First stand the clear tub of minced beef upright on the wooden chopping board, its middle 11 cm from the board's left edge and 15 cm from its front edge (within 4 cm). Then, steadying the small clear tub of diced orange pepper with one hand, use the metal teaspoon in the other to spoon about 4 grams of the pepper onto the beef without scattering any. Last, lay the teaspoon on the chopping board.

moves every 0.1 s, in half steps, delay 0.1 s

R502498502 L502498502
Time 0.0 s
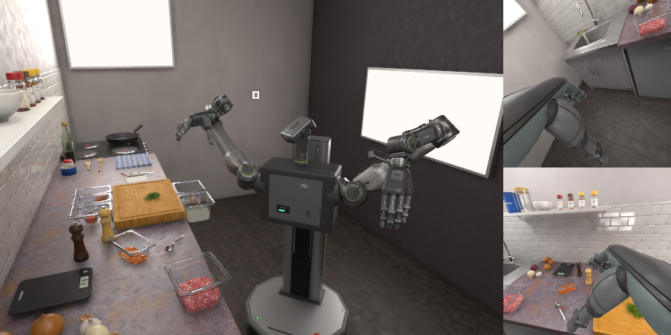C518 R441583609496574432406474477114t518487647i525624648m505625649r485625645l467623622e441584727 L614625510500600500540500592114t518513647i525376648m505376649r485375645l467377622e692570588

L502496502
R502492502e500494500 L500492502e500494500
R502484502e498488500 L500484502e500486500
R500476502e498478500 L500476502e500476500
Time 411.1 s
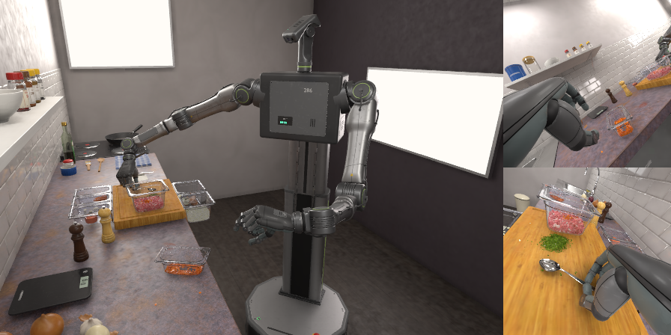C518 R350665663521597493490495401000t521545628i522564630m508553577r488550568l474549562e410579710 L495632489430571512571571496030t518477648i518411649m508448588r488452578l475453570e595624547

hold
Rt500502500i501496498
Rt500501500i500499499
Rt500499500i500501500
hold
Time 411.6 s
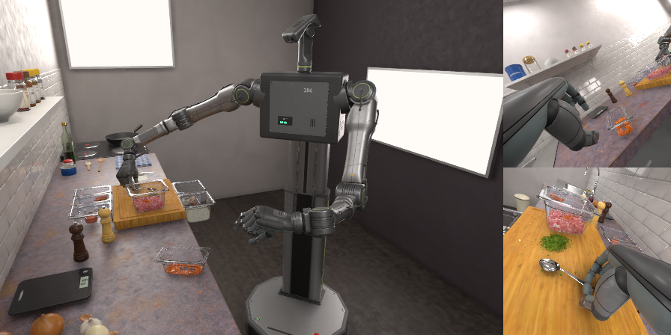C518 R350665663521597493490495401000t521545628i522564630m508553577r488550568l474549562e410579710 L495632489430571512571571496030t518477648i518411649m508448588r488452578l475453570e595624547

Rt500498500i500501500
Ri500502500
Rt500496500i499505500m500500502r500499502l500499501
Rt500493500i499508500m500499506l501498503
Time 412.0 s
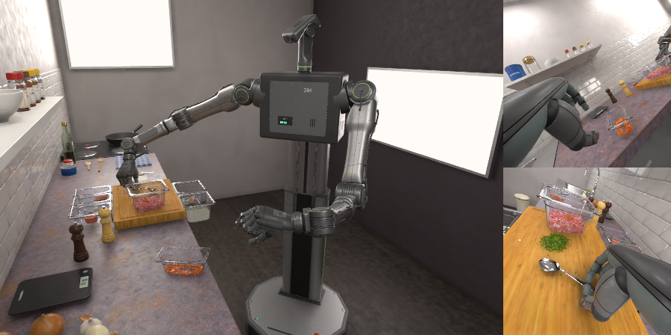C518 R350665663521598493490495401000t521543628i522566630m508553577r488550568l474549562e410579711 L495632489430571512571571496030t518477648i518411649m508448588r488452578l475453570e595624547

Rt500491501i499510500m500499508r500499507l501498506
Rt500495500i499507500m500500507r500499506
Rm500500505r500499505l500500504
Rl500500502
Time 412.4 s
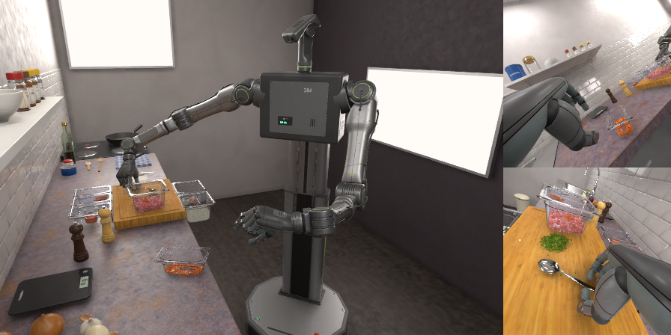C518 R350665663521598493490495401011t521535628i521576630m508552586r488548575l475547568e410579711 L495632489430571512571571496030t518477648i518411649m508448588r488452578l475453570e595624547

Rr500500503l500500502
R504494501m499500501l500500502
R504492501
R504482503m500500501
R504472503
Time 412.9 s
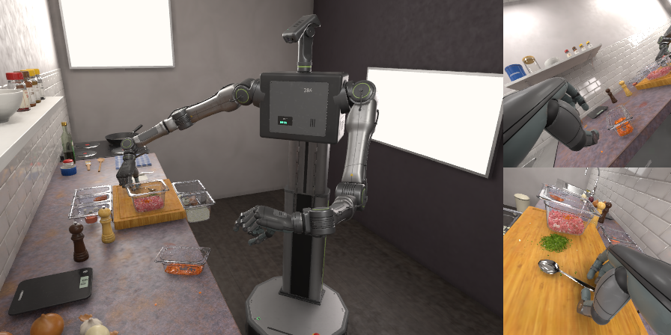C518 R350665663521598493490495401011t520535628i521577630m507552588r489548578l474547571e410578711 L495632489430571512571571496030t518477648i518411649m508448588r488452578l475453570e595624547

R504458501
R504448501
R504440501
R504440501
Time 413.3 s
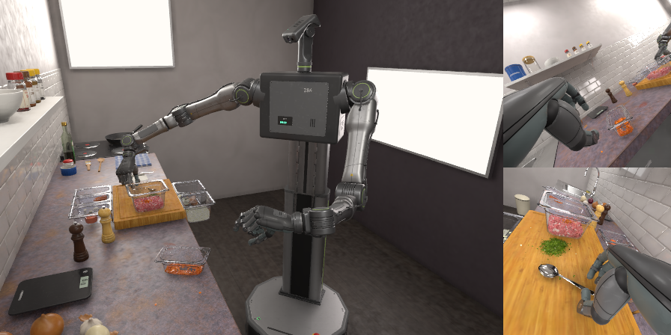C518 R349659664521598493490495401011t520535628i521577630m508551588r489548578l474547571e410572715 L495632489430571512571571496030t518477648i518411649m508448588r488452578l475453570e595624547

R504448501
R504460501
R504474501
hold
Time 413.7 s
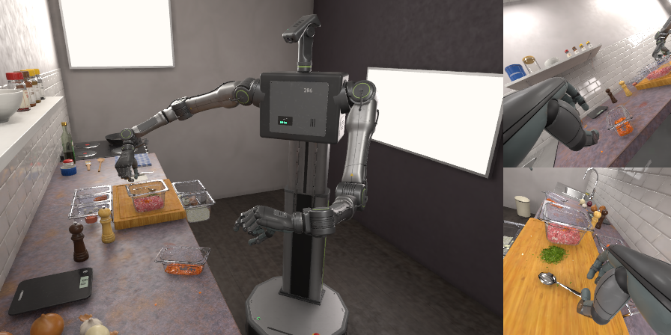C518 R350651663521598493490495401011t520535628i521577630m508551588r489548578l474547571e409565718 L495632489430571512571571496030t518477648i518411649m508448588r488452578l475453570e595624547

hold
hold
R504496499i500499500 L506496503
R502486488t500501500 L519494507500498500500
R502474474500502502500 L539490512500494500500
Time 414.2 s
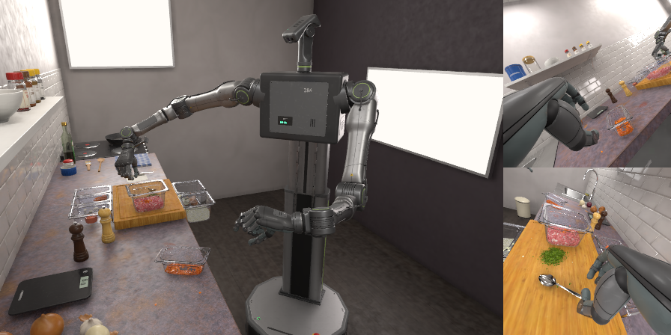C518 R350650663521598493490495401011t520535628i521576630m508551588r489548578l474547571e409564718 L495632489430571512571571496030t518477648i518411649m508448588r488452578l475453570e596624548

R500454449502504502500 L568484521500488500500
R503440428502508502500 L593478529500484500500
R509430404501510504500 L616474538500480500500
R517430387501512504500 L629470542500478502500
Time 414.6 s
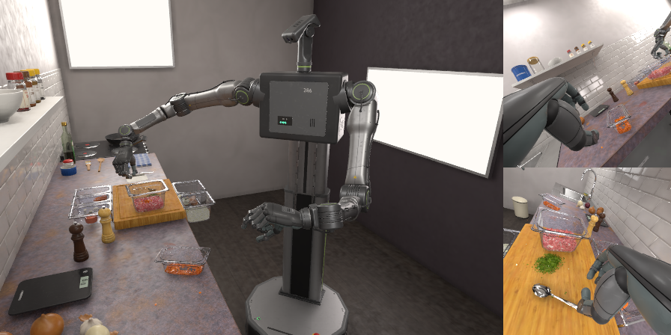C518 R349644655520598493487496401010t521536628i521576630m508551588r489548578l474547571e407557717 L505629492430571507571570500030t518477648i518411649m508448588r488452578l475453570e607631555

R525436376501514504500 L635468545500476502500
R532444369501516504500 L637468545500476502500
R539454366501516504500 L637468545500476500500
R545460365501516504500 L639470546502476500500
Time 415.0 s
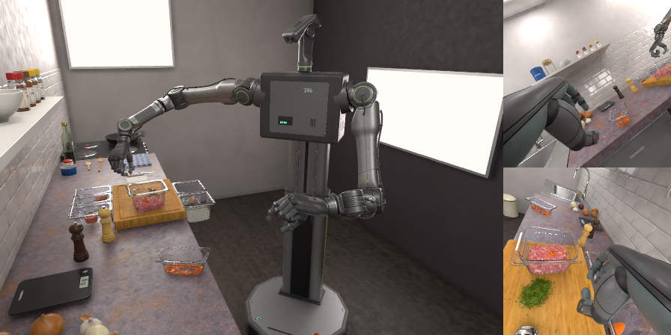C518 R353634635518598494480498402010t521536628i521576630m508551588r489548578l474547571e404550714 L527624499429571497570570510030t518477648i518411649m508448588r488452578l475453570e627637566

R551466366501514504500 L639468546502478500500
R555470367501514504500 L639470546502478502500
R561476368501516504500 L629470542500478502500
R563482368501516504500 L616474538500480502500
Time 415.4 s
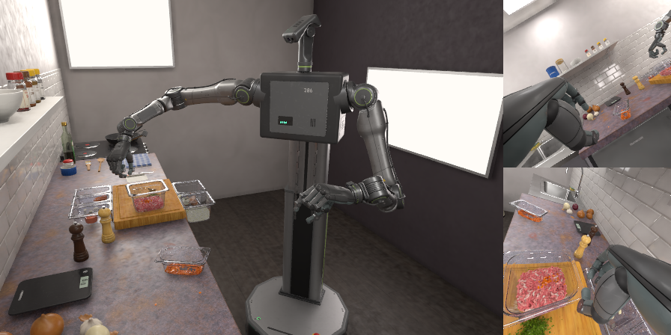C518 R361629613515599495472499404010t521536628i521576630m508551588r489548578l474547571e402556709 L549619506431571488568570520030t518477648i518411649m508448588r488452578l475453570e653635577

R565484370501516506500 L590478530500484500500
R565486370501516506500 L565486522500490500500
R567488371501516506500 L537492512
R569492369501516504500 L517496505
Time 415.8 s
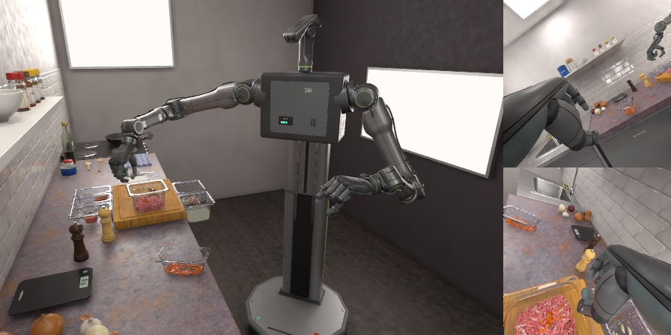C518 R371627592512599495464500407010t521536628i521576630m508551588r489548578l474547571e402572697 L563616510432571481566570525030t518477648i518411649m508448588r488452578l475453570e669630582

R571494371501516504500 L508498501
R574494372501514504500
R578494374503514507500
R582494377503514505500
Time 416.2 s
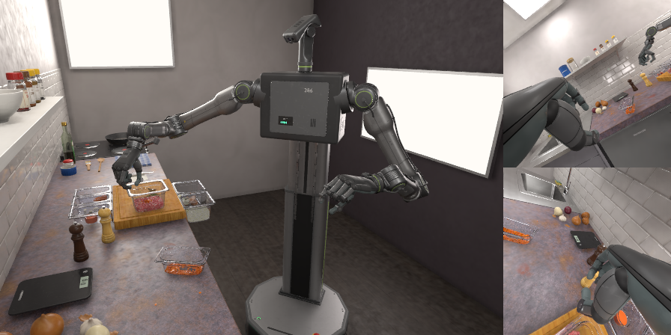C518 R382627571510599495456500410010t521536628i521576630m508551588r489548578l474547571e405593677 L564616511432571481566570526030t518477648i518411649m508448588r488452578l475453570e670629583

R582496377503514505500
R583498379503514505500
R585498380503512505500
R587500380503512505500
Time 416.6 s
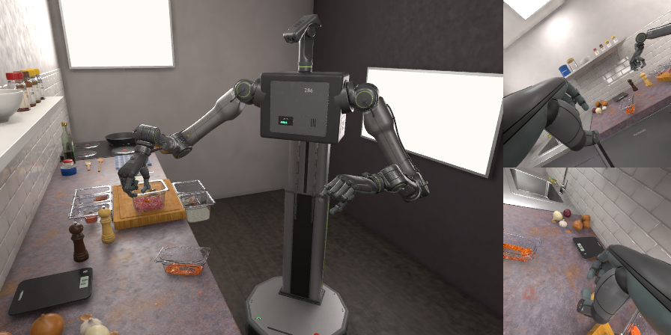C518 R395627551507600496449500414010t521536628i521576630m508551588r489548578l474547571e416609651 L564616511432571481566570525030t518477648i518411649m508448588r488452578l475453570e670629583

R587500382503512505500
R589500382503512505500
R591500385501512504500
R592498387501512504500
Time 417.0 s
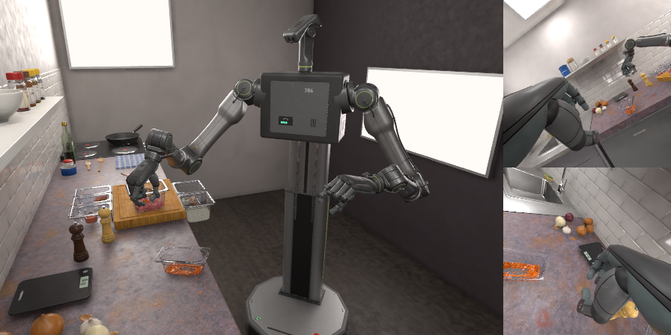C518 R408627532505600497443501418010t521536628i521576630m508551588r489548578l474547571e433617625 L564616511432571481566570526030t518477648i518411649m508448588r488452578l475453570e670629583

R592500389501512504500
R594498389503510505500
R596498389503510505500
R598498392501510504500
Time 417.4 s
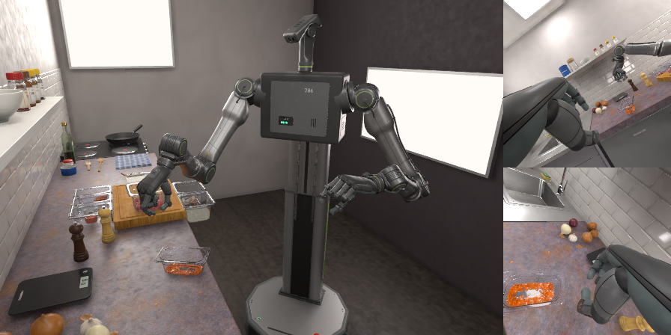C518 R423627513504600498437501422010t521536628i521576630m508551588r489548578l474547571e452618604 L565616511432571481566570526030t518477648i518411649m508448588r488452578l475453570e670629583

R597498394501510504500
R599496396501510504500
R599494398501510504500
R600492400499508504500
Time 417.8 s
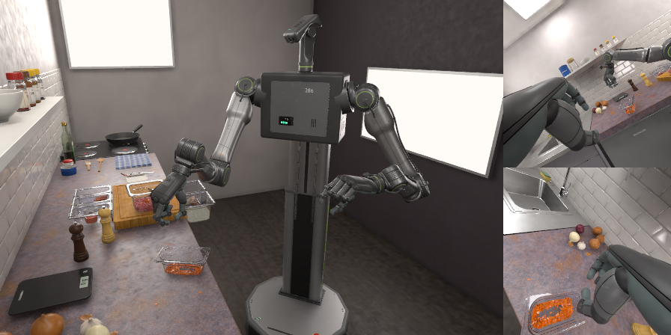C518 R439627496502600500433501426010t521536628i521576630m508551588r489548578l474547571e469613588 L565616510432571481566570526030t518477648i518411649m508448588r488452578l475453570e670629583

R595490408499508504500
R587490420
R566492439500504502500
R547494459
